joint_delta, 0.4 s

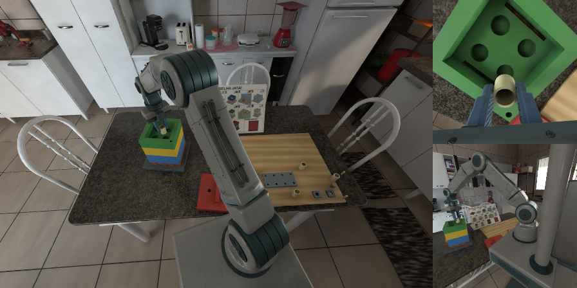R joints -14 40 5 83 -4 57 0, 618 177 263, 0 0 -100, 35 -94 0, 27. Torso joints 592. Base. Camera -5 125 838, 60 -21 -77, -33 -95 0

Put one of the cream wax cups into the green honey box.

R499524498514498461502473 B500500500
